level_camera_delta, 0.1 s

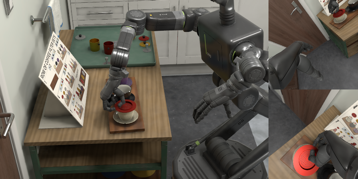R -97 1017 1375, 36 93 -7, -89 32 -33, 5, tips 18 32 106, 19 59 108, 7 44 65, -10 42 58, -22 41 52. L 253 857 1108, 0 100 0, 100 0 1, 96, tips 15 12 123, 21 -106 124, 4 -106 125, -13 -107 122, -28 -104 102. Base. Camera 1099, -1 56 83, 100 2 0

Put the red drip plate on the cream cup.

R500502501500500500504t500498500i500502500m500500500r500500500l500500501 L500500500 B500500500
